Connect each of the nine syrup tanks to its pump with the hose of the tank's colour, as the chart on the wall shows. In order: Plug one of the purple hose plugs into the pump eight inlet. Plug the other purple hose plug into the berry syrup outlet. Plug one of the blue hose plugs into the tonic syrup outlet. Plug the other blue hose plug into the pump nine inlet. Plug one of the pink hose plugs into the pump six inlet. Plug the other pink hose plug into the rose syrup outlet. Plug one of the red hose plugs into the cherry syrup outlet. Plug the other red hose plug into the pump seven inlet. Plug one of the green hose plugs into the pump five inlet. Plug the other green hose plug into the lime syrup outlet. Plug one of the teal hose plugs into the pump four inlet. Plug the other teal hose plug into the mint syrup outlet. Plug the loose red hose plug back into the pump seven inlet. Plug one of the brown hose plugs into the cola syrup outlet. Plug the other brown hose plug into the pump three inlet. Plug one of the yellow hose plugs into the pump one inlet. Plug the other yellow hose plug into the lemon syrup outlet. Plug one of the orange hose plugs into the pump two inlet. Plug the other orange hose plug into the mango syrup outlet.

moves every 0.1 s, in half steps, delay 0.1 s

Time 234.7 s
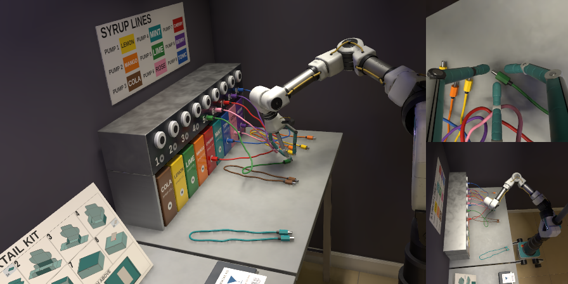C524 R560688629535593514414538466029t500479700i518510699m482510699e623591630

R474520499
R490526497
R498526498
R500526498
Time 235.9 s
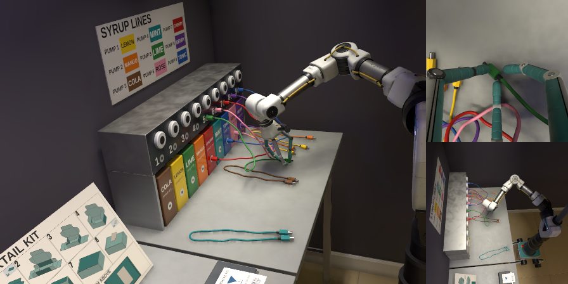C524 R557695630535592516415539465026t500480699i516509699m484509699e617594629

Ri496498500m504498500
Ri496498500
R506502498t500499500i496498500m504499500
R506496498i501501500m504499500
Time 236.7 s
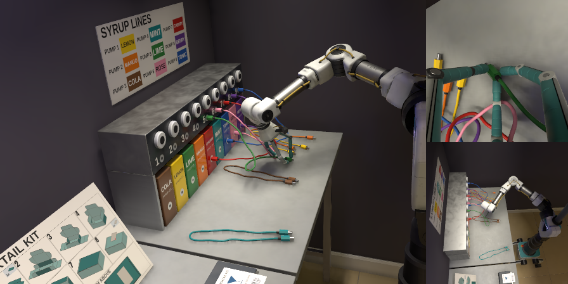C524 R558694630543588519418547466016t500479699i509505699m490505699e612595627

R529444484m519490492
R525456487
R517470491
hold
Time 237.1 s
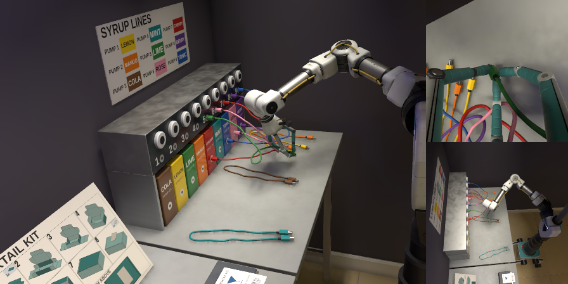C524 R562687629543588519418547466012t500482698i507504698m491505698e616592628

hold
hold
hold
hold
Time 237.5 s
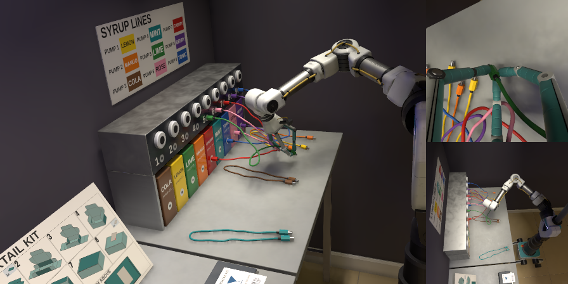C524 R562686628543588518418547466012t500482698i507504698m491505698e617591629

hold
hold
hold
hold
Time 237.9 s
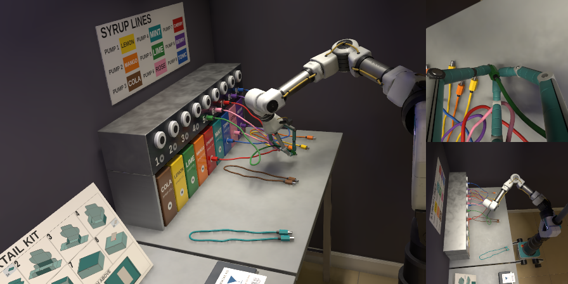C524 R562686628543588518418547466012t500482698i507504698m491505698e617591628

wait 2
R507488478498496500500t500516495i478487489m522488490
R510478458494490498500t500523492i470483484m529483485e506486498
R512464433488476495500t500524491i469482483m530483484e504478496
R509452414482462493500m531483484e496474492
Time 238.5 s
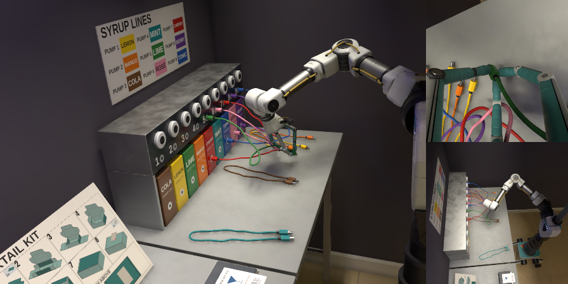C524 R563685627543588518419547464011t500482698i507504698m492504698e618591628

R500440396486446497500e497466490
R488432383494434504500e491462485
R469424368506422508500e466450470
R448422359518412509500e435440450
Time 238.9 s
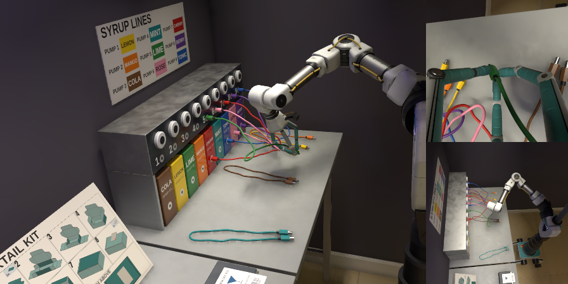C524 R563677613539589523431545443010t500483697i507504698m492505698e617585627

R422426358530406506500e396438424
R401438362538400502500e373444403
R380456377542396496500e364462390
R366476395544394494500e374478391
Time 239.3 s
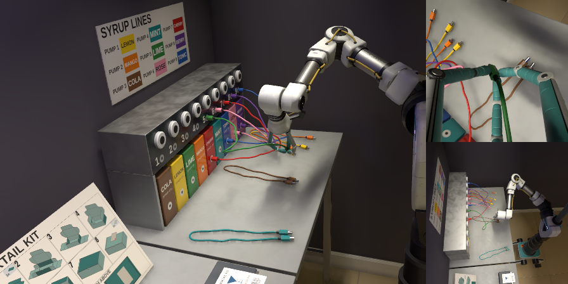C524 R554667596522587544458549424010t500483697i507504698m492505698e603576616

R354500418542394494500e395498406
R349518438538394496500e420512428
R346534460534396500500
R345548478532398506500
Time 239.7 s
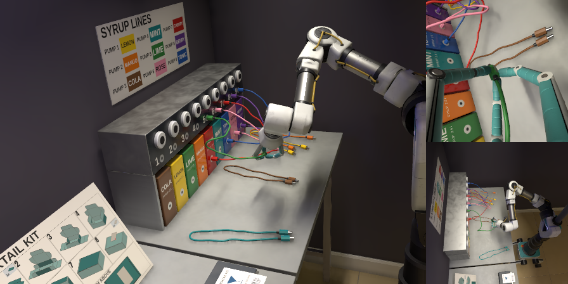C524 R528663581488572568507569428010t500483697i507504698m492505698e585573600

R346562494527402514500e488574527
R349570506525408521500e507622562
R359576516522416529500
R372578527524424535500e539682588
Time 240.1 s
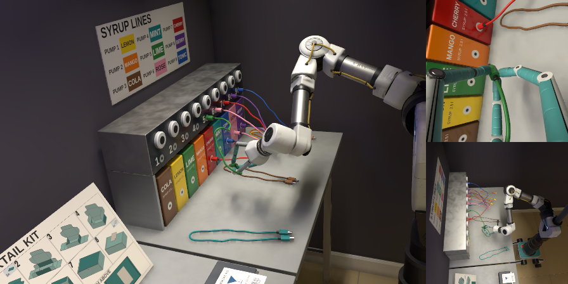C524 R501671577450560562536580452010t500483697i507504698m492505698e581582600

R394574530530434536500e552684581
R418568532534446534500e551676565
R444550529529462528500e542630540
R465534520e531588524
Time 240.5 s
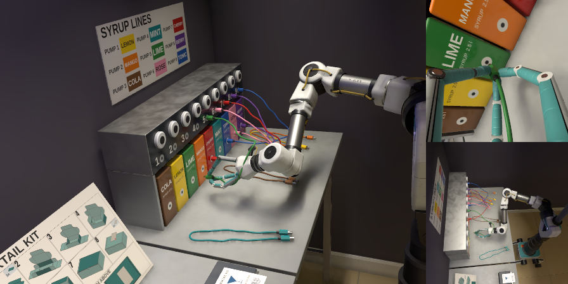C524 R480681580422542546535591476010t500483697i507504698m492505698e585608611

R481520511507488510500
hold
hold
hold
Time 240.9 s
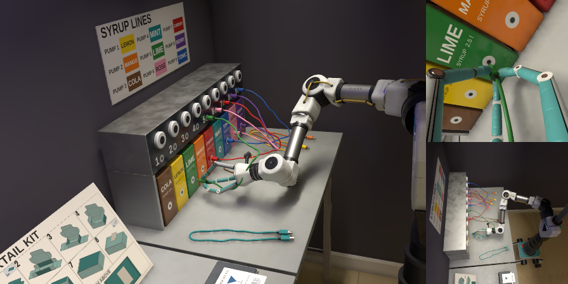C524 R475685582414532540529595486010t500483697i507504698m492505698e588619613

R502498500
hold
hold
hold
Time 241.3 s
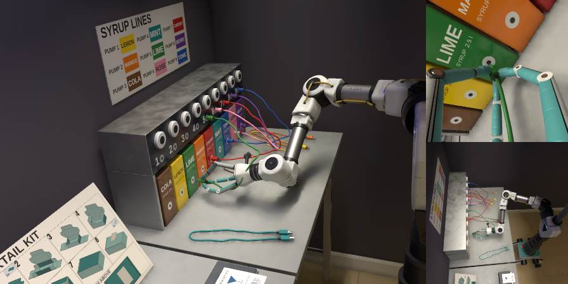C524 R475685582414532540529595486010t500483697i507504698m492505698e589619614

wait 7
R494498500
R486498503500502498500e502514500
R482498503e506520502
R484498505e506524502
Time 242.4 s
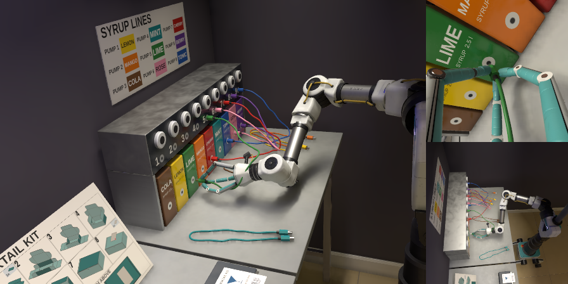C524 R475685582414532540529595486010t500483697i507504698m492505698e589619614

R488496505e508516504
R490496503500500500500
R490496501
R490498501
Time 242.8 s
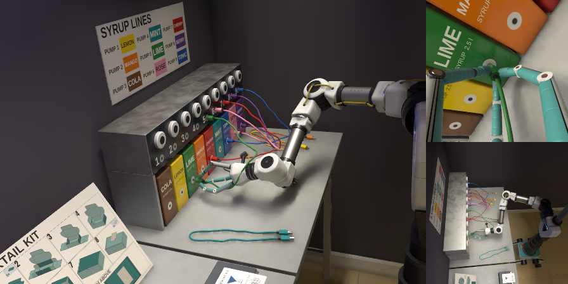C524 R472685583415533540530594486010t500483697i507504698m492505698e589622614

R488498503
R488496505
R490496505
hold
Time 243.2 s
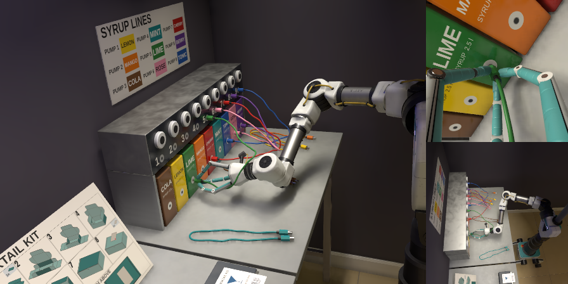C524 R471685584415533540530594486010t500483697i507505698m492505698e589622614

hold
hold
R492496504t500527490i465479479m535479480
R486496507t500531487i460476474m540476475
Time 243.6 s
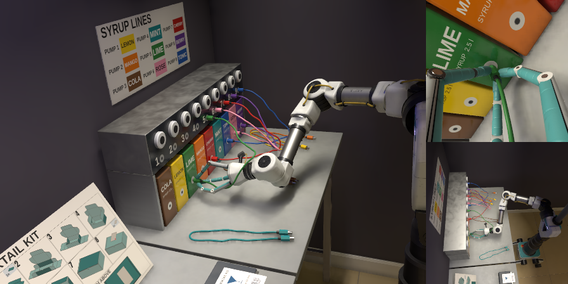C524 R470685584415533540530594486010t500483697i507505698m492505698e589622614

R481496511t500532486i459475473m541475474
R479496513
R477496515
R475496515
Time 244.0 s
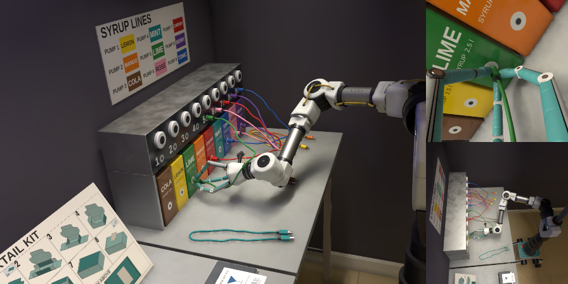C524 R469685585414533540530594486010t500485696i506506698m493507698e589622613

hold
hold
R488498507
R494500504
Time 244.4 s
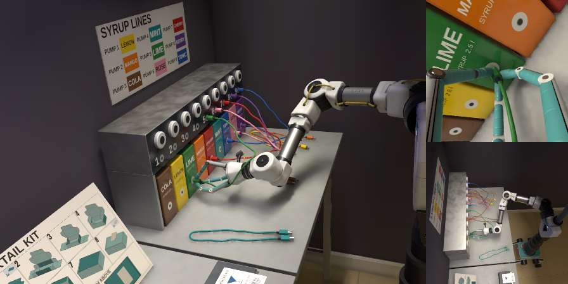C524 R469685585414533540530594486010t500487695i505508698m493508698e589622613

R500500498
R508500492
hold
hold
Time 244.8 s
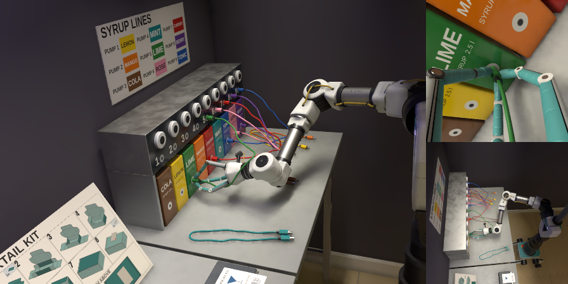C524 R468685585414533540529595486009t500485695i505507698m493507698e589623613

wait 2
R502498496
R500498498t500530488i460474474
Rt500522493i472481483m529481483
Rt500505500i496494496m505495496
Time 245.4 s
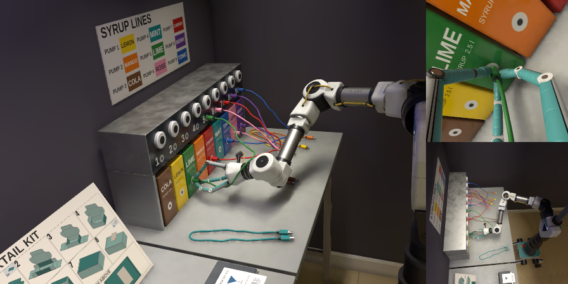C524 R468685585414533540529595486009t500485696i505506698m493506698e589623613

Rt500493503i513505501m488505501
R498498500t500491504i516507502m485506502
Rt500491503i517507502m484507502
R500496498t500496501i507503501m490505502
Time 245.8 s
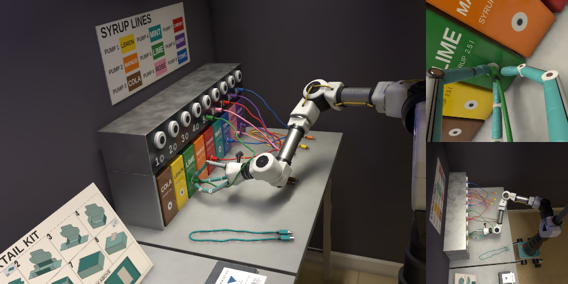C524 R468685585414533540530594486026t500478699i515510699m484510698e589623613

Ri501500500m494503501
Ri498499500
R510494493494502504500m500501500
R521492487484506507500m502500500
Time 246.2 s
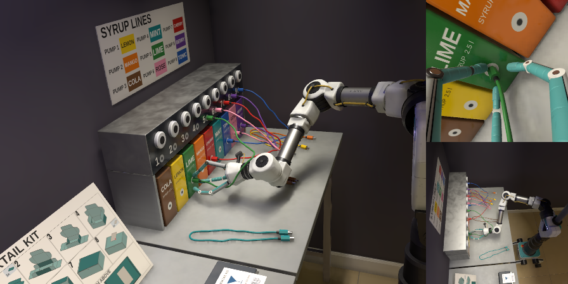C524 R468685585415533540530594486040t500476700i522512699m474514700e589623613

R535490480465514516500m503499500e523522515
R545488476444522527500t500501500m503498499e531536518
R556488473424530538500m503498499e543554520
R564486473407536545500e553568521
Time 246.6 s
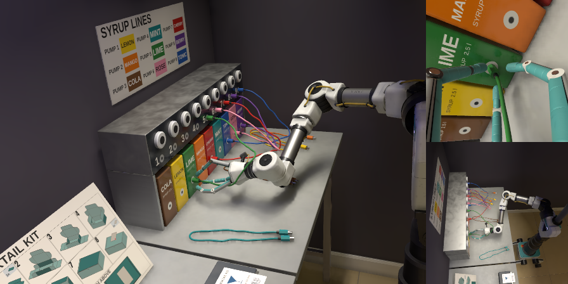C524 R472684583415533540522593470039t500475700i521512699m476513700e591625615

R574482468399540551500m502500500e561578519
R582478466397542550500e563580517
R582478468403538549500e563574513
R576480470418534542500e557562513
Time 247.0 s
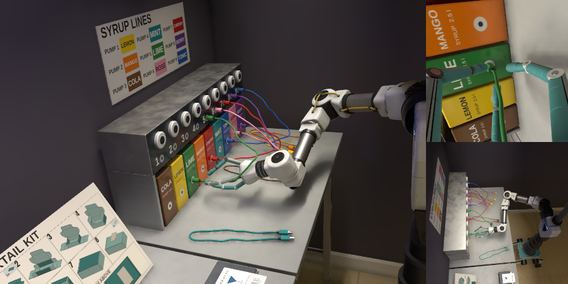C524 R482682580415534540492568427036t500476700i521512699m479512699e600636618

R559482477444522529500
R537488484469514516500m502500499
R514494493488506507500
hold
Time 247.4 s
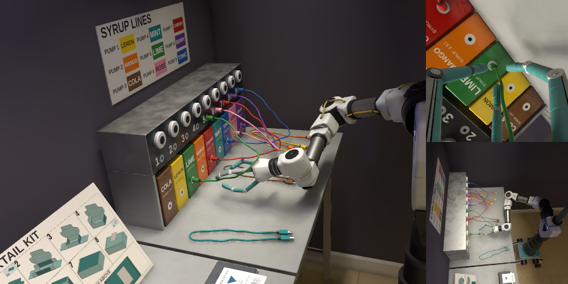C524 R492680577415534540472534410036t500476700i521512699m479512699e606643620

hold
Rm499500501
R504496494498500498500
R517492491491502477500
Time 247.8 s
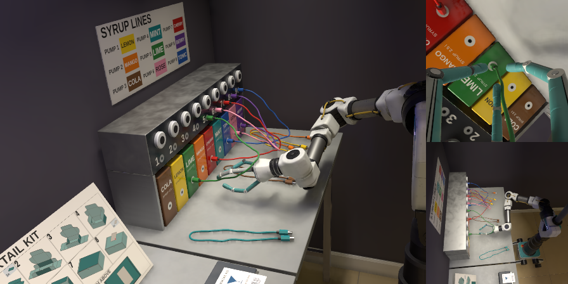C524 R492680577415534540470532410036t500476700i521512699m480512699e607644620

R531486484480504455500m499501500
R547478475472506434500
R562476463462510422500e462424502
R575474452450522417500e450424493
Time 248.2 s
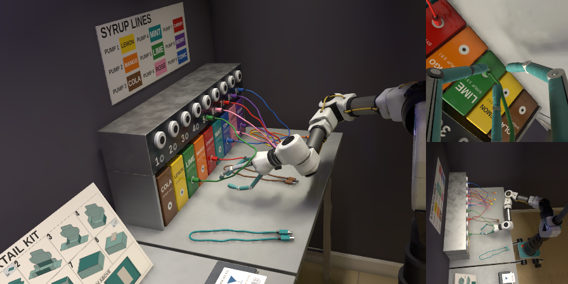C524 R497680575426555537475529408036t500476700i521512699m478512700e605640620

R585472441438536417500t500504500i498499500m503499500e443432483
R592468427432554416500t500505498i494497498m507497498e435424474
R597462413435566414500t500517495i479488493m522489493e432392470
R592454399441576415500t500502499i498499499m504499499e426360460
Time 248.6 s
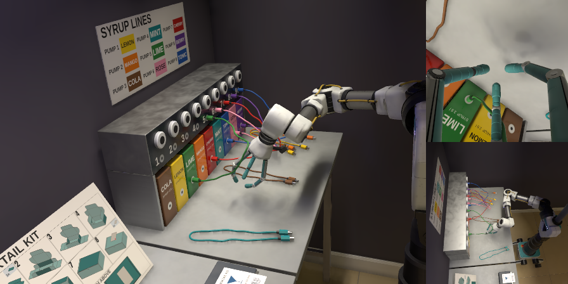C524 R512679567464590525465512407027t500480698i517510698m482509699e597629618

R584450386451582415500t500496502i505503502m495504502e425356448
R569450378463588416500t500491503i511506504m488508504e420374430
R555456371472590420500m495503502e418412417
R542466362487588437500e424444416
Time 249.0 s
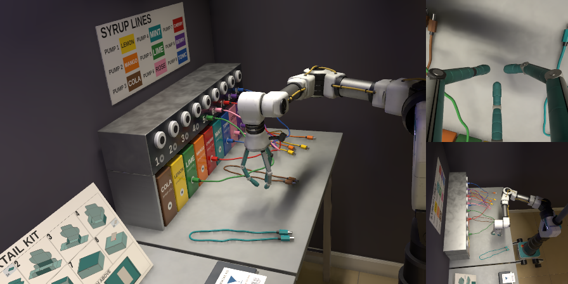C524 R527673549513599505433513427028t500480699i518510699m482511699e585608611

R530478355502586456500e432470418
R511504362514580473500e440486423
R493528379523578485500e446494425
R477548411525574491500e454504433
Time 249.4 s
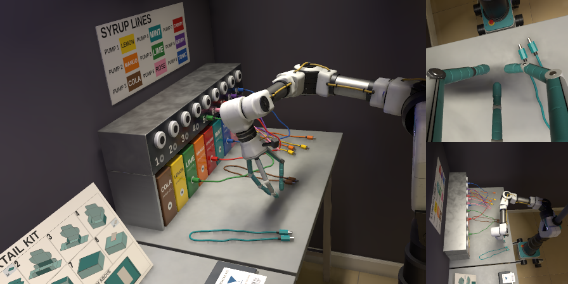C524 R533670530535593494414530458029t500479699i518510699m482511700e574601597

R469556440526570493500
R472548466524566495500
R479536481522560497500
R487520489516544499500
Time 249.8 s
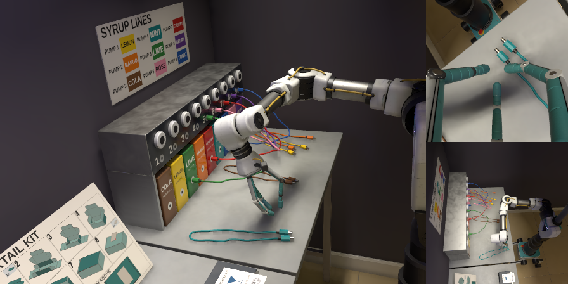C524 R529677518538592493407538497029t500479699i518510699m482511700e567601587

hold
hold
hold
hold
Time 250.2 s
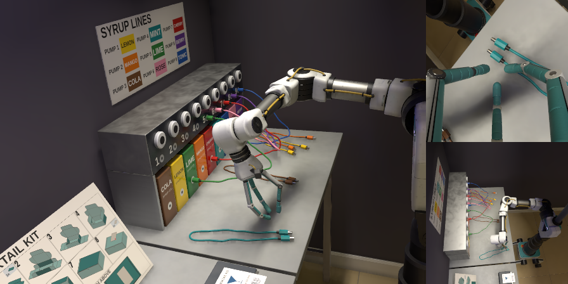C524 R528680517537593492409538517029t500479699i518510699m482511700e567601586

R502498498
hold
hold
R502498498
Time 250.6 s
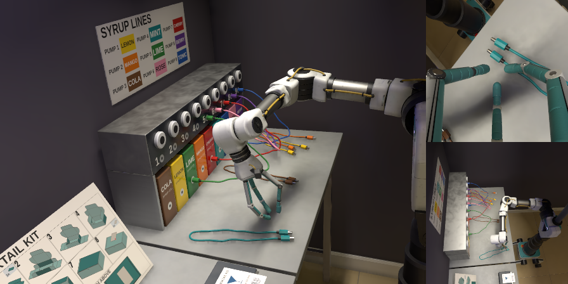C524 R528680517537593492409537517029t500479699i518510699m482511700e567601586

hold
hold
hold
hold
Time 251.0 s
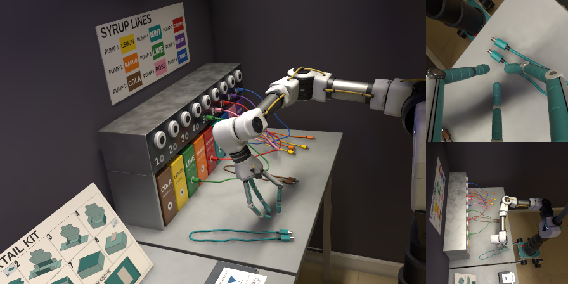C524 R528680517537593492409537517029t500479699i518510699m482511700e567601586

hold
hold
hold
hold
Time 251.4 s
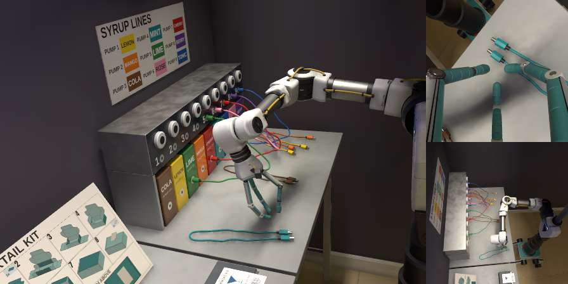C524 R528680517537593492409537517029t500479699i518510699m482511700e567601586

hold
hold
hold
R511520489502502500500
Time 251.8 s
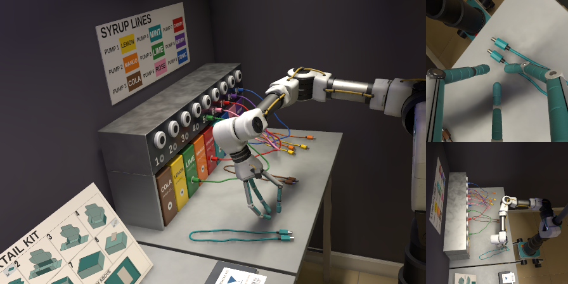C524 R528680517537593492409537517029t500479699i518510699m482511700e567601586

R519540481502504500500
R527558475502506498500
R527562473502506500500e498528500
R521556479
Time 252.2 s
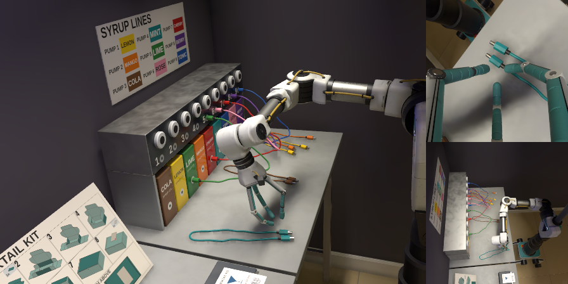C524 R530686515537593492409538519029t500479699i518510699m482511700e566604586

R515548487
R506540492500502500500
R504534496
R506522496
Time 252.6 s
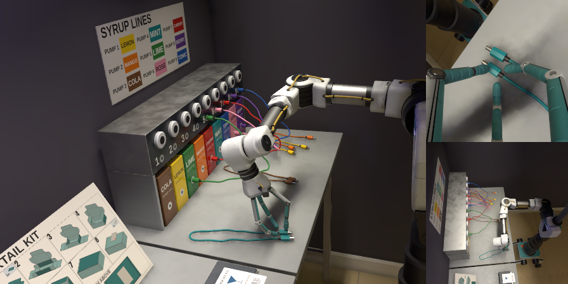C524 R532694513537593492410538521029t500479699i518510699m482511700e566607586

R510510497
R514510495
R516510495500500498500t500500501i498499501m503498500
R512510495499500490500t500499500i496498500m505497499
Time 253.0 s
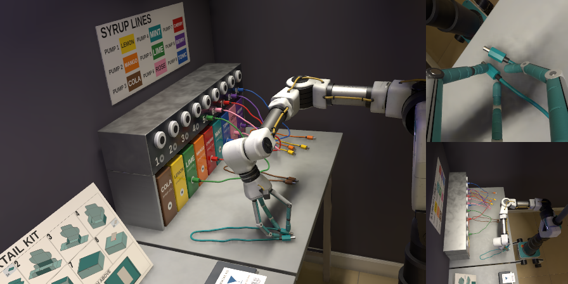C524 R534695513537592491410538521030t500477699i518510699m482511700e566609586

R508512496495500480500
R506510496t500499500i495498500m505497500
R504508496497500488500
Ri497500501m503499501
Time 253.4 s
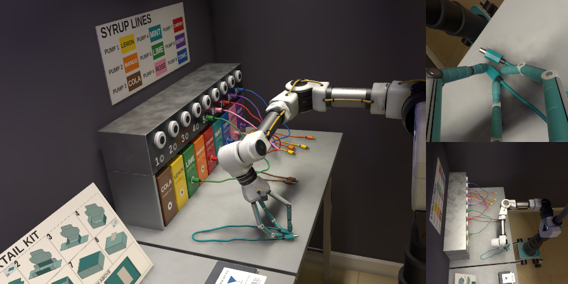C524 R535696513544589489413546520021t500476699i512506699m488506699e565611585

Ri500502500m500501500
R504498498t500507499i493497498m508497498
R504488498t500513496i485493494m515493494
R502476498t500517495i480490492m521490492
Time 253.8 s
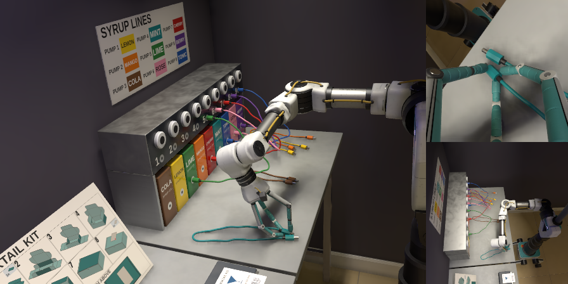C524 R535696513546588489414547520019t500477699i511505698m489505699e565612584

R502462498t500516495
R500450498e500470500
R502444498
R500454498m518490492
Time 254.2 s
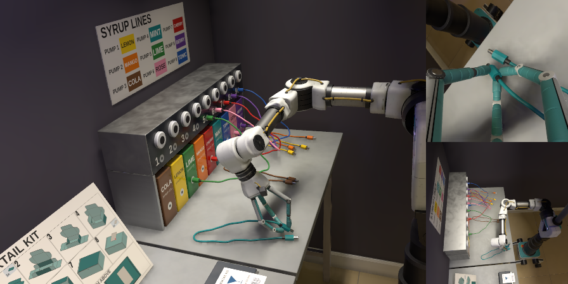C524 R535690513546588489414547520013t500482698i509505698m491505698e565610585

hold
hold
R502496498502500498500
hold
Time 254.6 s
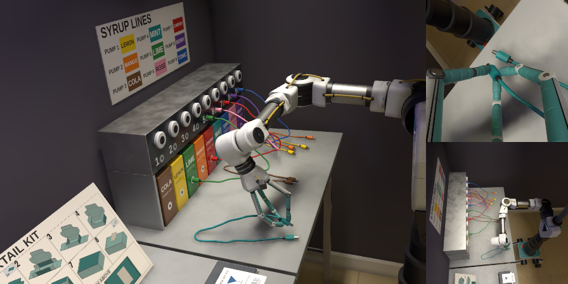C524 R535686513546588489414547520013t500482698i509505698m491505698e566606585

R502498496
hold
hold
hold
hold
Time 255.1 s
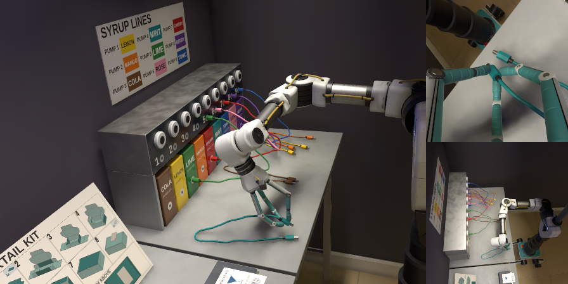C524 R535686513546588490414547520013t500482698i509505698m491505698e565606584

hold
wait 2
R498498500498496502500
R489494513488478503500t500519493i473485486m527485486
R476488529478458507500t500522492i470483484m530483484
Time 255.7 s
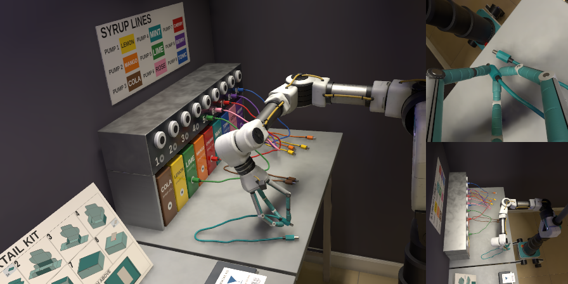C524 R535686513546588490414547519013t500482698i509505698m491505698e565606584

R461484546468440508500t500522492i469483484m531483484
R451480559463428510500m530482484
R444476573467420518500e509510517
R439472587472412531500e515494527
